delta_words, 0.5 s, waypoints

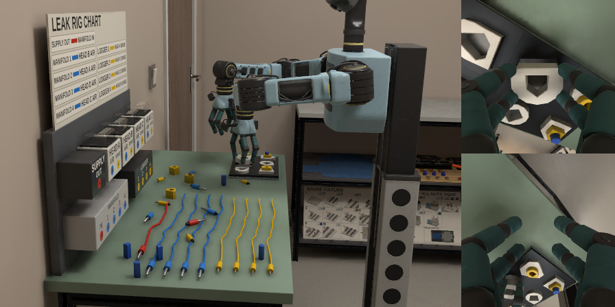R -18 448 2053, 0 100 0, 76 0 65, 34, tips 19 -25 131, 19 25 131, -19 25 131, -19 -25 131. L 53 499 1862, 0 100 0, -43 0 90, 43, tips 19 29 130, 19 -31 131, -19 -32 131, -19 30 131. Base. Camera 542, 0 25 97, 100 -2 0

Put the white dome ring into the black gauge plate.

R right 0 close 1t500500500i500500500m500500500r500500500 L left 2 down 12 away 1 close 15t500486496i500522494m500522494r500479494 B500500500
